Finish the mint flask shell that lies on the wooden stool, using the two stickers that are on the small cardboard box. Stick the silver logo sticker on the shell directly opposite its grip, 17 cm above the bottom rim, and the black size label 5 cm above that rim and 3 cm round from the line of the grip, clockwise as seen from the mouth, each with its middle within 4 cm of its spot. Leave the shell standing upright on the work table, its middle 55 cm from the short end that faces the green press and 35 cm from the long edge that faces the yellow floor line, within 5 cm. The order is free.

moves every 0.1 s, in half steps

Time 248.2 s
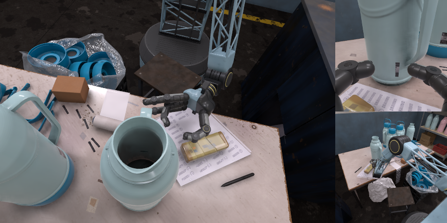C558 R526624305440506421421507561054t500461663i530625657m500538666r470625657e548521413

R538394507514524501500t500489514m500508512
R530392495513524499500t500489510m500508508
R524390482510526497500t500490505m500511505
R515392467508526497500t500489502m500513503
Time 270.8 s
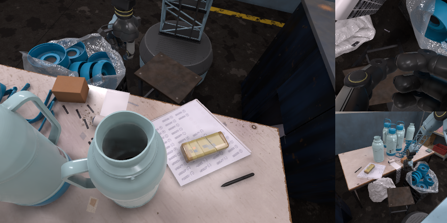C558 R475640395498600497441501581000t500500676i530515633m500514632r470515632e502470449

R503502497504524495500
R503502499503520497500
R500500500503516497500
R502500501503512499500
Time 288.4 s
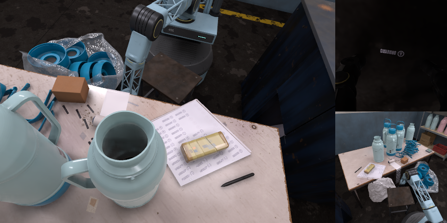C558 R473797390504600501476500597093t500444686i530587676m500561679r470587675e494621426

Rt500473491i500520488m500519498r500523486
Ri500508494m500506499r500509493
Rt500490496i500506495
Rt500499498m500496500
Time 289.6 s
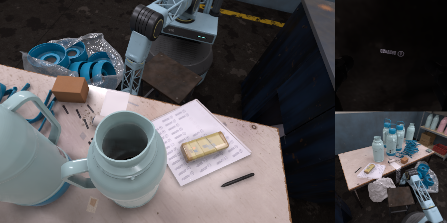C558 R473797390504600501476500597120t500425676i530624657m500568678r470624657e494621426

Rt500507500m500489500
Rt500508500m500488500
Rt500509500m500488500
Rt500509500m500488499
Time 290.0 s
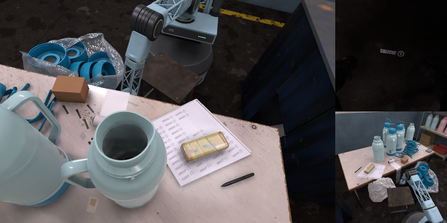C558 R473797390504600501476500597096t500434676i530624657m500553678r470624657e494621426

Rt500509500m500488493
Rt500509500m500488488
Rt500509499m500489484
Rt500509500m500496493
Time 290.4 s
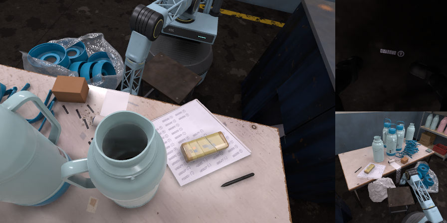C558 R473797390504600501476500597071t500443676i530624657m500537667r470624657e494621426

Rt500509498m500497493
Rt500510493m500499497
Rt500512488
Rt500512484
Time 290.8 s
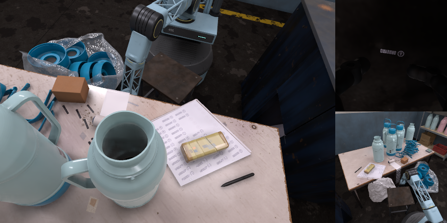C558 R473797390504600501476500597055t500456670i530624657m500534660r470624657e494621426

Rt500508494i500500501m500497499r500499501
Rt500504503i500496503m500492498r500496504
Rt500497502i500501500m500501500r500501500
Rt500500495r500501499
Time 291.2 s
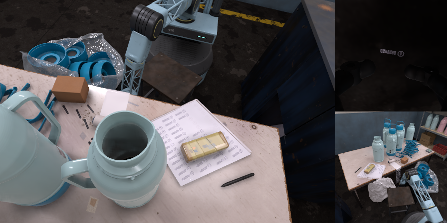C558 R473797390504600501476500597043t500463665i530622659m500530659r470623658e494621426

Rt500500494m500505501
Rr500501499
Rr500504496
Rt500500499
Rr500504496
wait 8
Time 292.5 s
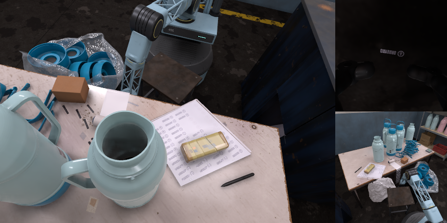C558 R473797390504600501476500597048t500463658i530625656m500534660r470622659e494621426

R499514504499506502500
R496530505501512503500
R496540505501516503500
R497540503499514502500
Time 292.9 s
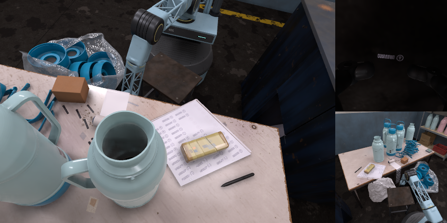C558 R473802390503600501483499599048t500463658i530625656m500534660r470622659e495626424

R497534503
R497526501500504500500
R500520500
R502518501
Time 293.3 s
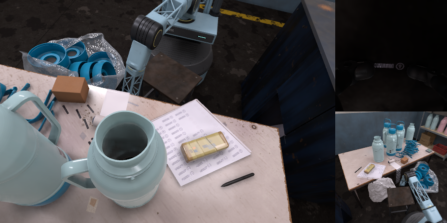C558 R472808391503600501487499599048t500464658i530625656m500535660r470622659e495631424

hold
hold
Rt500501501m500498501r500503498
R499510502t500504501m500494501
hold
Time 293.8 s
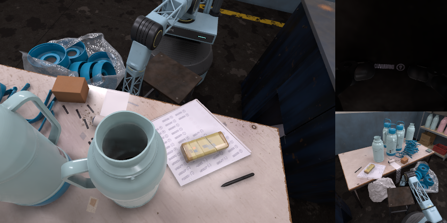C558 R472809391503600501487500599048t500464657i530625656m500535659r470623658e495632424

hold
Rt500504501
Rt500506501
Rm500496501
R501510503m500496501
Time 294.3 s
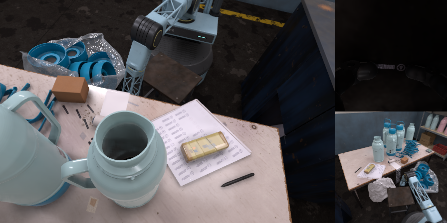C558 R472809391503600500487500599041t500467658i530625656m500532659r470625657e495632424

hold
Rt500504500m500495500
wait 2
Rm500496501
Rm500500501
hold
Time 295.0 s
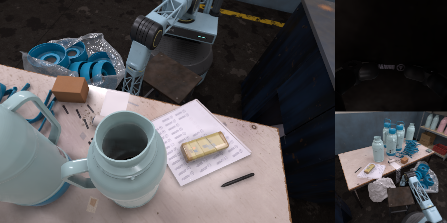C558 R472809391503600500487500599036t500470657i530625656m500530659r470625657e495632424

Rt500504501m500501501
hold
hold
hold
Rt500503500
Rm500500501
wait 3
Rt500500501
Rt500499500i500497502m500498500r500498502
Rt500501499i500493506m500496499r500493506
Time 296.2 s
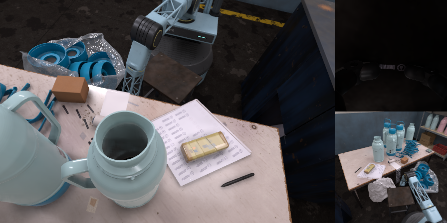C558 R472809390503600500487500599035t500471657i530623658m500530659r470624658e495632424

Ri500493506
Ri500492506r500492506
Ri500492506r500492506
hold
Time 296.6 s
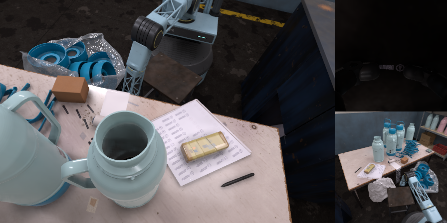C558 R472809391503600501487499599034t500471656i530620661m500528659r470618662e495632423

Ri500492506r500492506
Rm500498500
Ri500495504r500495504
Rt500499501i500496503m500500501r500497502
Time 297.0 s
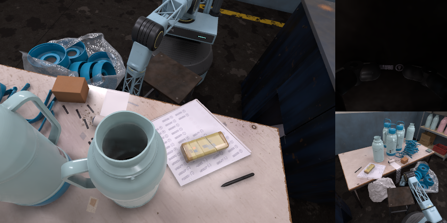C558 R472809391503600502487498599032t500472656i530618662m500527659r470617663e496632423

R503504499t500494502i500502498m500504501r500503497
R501504496t500491503i500504496m500507501r500505496
R502504494494500500500t500490503m500508501r500507494
R501504496t500490503i500505496m500507501r500506495
